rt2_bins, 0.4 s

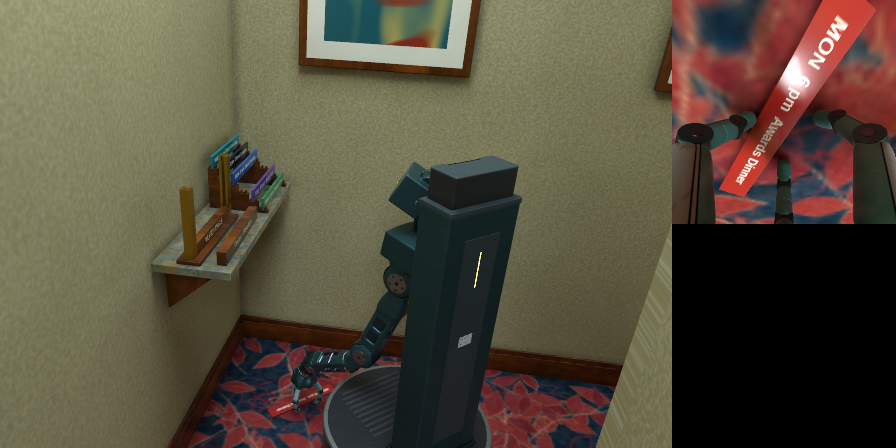R 443 121 16, -3 0 -100, -100 -3 3, 77, tips 0 -46 152, 41 24 152, -41 24 153. Base. Camera -955 936 1529, 76 -50 -42, -53 -85 5

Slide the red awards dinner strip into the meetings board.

0 130 127 139 128 128 128 134 128 131 128 125 126 128 131 126 128 128 128 128
